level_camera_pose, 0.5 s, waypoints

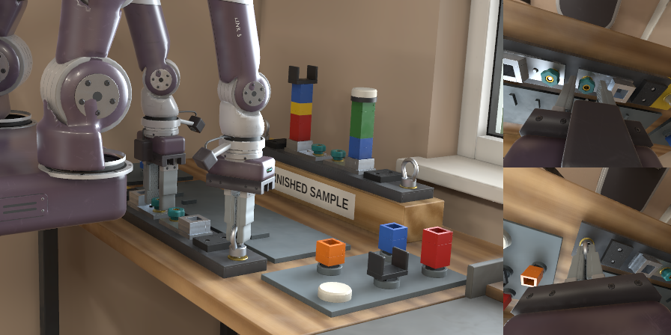R -6 387 1252, 0 100 0, -89 0 45, 8. L -153 398 1476, 0 100 0, -59 0 80, 42. Base. Camera 448, 1 22 98, 100 -4 0
R498597563500600500411500545008 L462600619500600500441500580042 B500500500

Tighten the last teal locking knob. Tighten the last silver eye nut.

R498597563500600500426499568052 L462600619500600500400500507042
